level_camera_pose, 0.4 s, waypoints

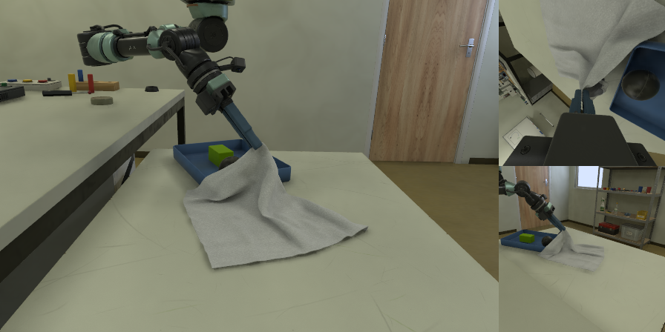R 14 187 698, 61 73 -30, -27 55 79, 3. Camera 1019, 1 32 95, 100 -2 0
R504547424561573470473555579003

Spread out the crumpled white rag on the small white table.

R506555431541589482460535585006
